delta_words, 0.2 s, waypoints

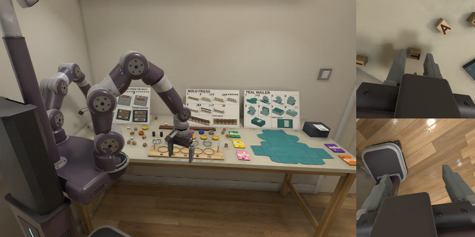R 16 527 740, -1 100 0, 89 1 -45, 94. L -582 623 1230, 0 100 0, 49 0 -87, 35. Base. Camera 674, 0 41 91, 100 -1 0

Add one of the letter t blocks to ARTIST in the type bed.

R right 1 up 1 tipaway 0 L down 22 cw 1 B500500500
